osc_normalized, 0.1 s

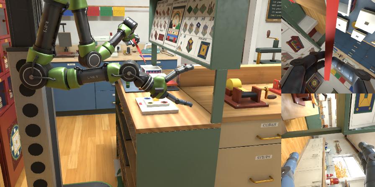R 506 -295 1026, 98 -17 5, -5 1 100, 126, tips 0 -75 146, 12 74 147, -12 74 147. L 440 592 1111, 52 77 -36, -78 26 -57, 7, tips 0 13 144, 12 -11 147, -12 -11 146. Base. Camera 158 -1148 1277, 18 94 -30, 98 -18 1

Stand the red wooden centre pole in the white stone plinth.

[0.000, 0.000, 0.000, 0.000, 0.000, 0.000, -1.00, 0.000, 0.000, 0.000, 0.000, 0.000, 0.000, 0.000, 0.000, 0.000, 0.036, -0.095, 0.007, 0.023, -0.103, -0.034, 1.00, 0.000, 0.000, 0.000, 0.000, 0.000, 0.000, 0.000, 0.000, 0.000, 0.000, 0.000, 0.000]
